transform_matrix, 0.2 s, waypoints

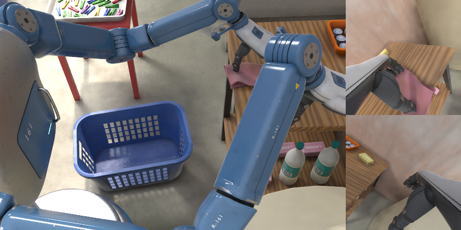R 863 24 1067, 0 0 -100, 100 0 0, 136, tips 21 -15 175, 30 148 177, 6 149 178, -18 150 173, -40 147 146. L 777 424 827, 1 0 -100, -90 43 -1, 119, tips 21 1 178, 30 -138 178, 5 -140 178, -17 -135 173, -39 -136 152. Camera 538 -541 1830, -4 61 -79, 100 1 -5
right matrix: 0.001 1.000 -0.002 0.863 1.000 -0.001 -0.001 0.024 -0.001 -0.002 -1.000 1.067; gripper: 0.136; thumb: 0.021 -0.015 0.175; index: 0.030 0.148 0.177; middle: 0.006 0.149 0.178; ring: -0.018 0.150 0.173; little: -0.040 0.147 0.146
left matrix: -0.427 -0.904 0.014 0.777 -0.904 0.427 -0.001 0.424 -0.006 -0.013 -1.000 0.827; gripper: 0.119; thumb: 0.021 0.001 0.178; index: 0.030 -0.138 0.178; middle: 0.005 -0.140 0.178; ring: -0.017 -0.135 0.173; little: -0.039 -0.136 0.152

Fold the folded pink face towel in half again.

right matrix: 0.001 1.000 -0.001 0.863 1.000 -0.001 -0.001 0.024 -0.001 -0.001 -1.000 1.067
left matrix: -0.436 -0.900 0.010 0.774 -0.900 0.436 -0.004 0.424 -0.001 -0.011 -1.000 0.824; gripper: 0.121; thumb: 0.021 0.004 0.177; middle: 0.006 -0.139 0.178; ring: -0.017 -0.134 0.173; little: -0.039 -0.137 0.152
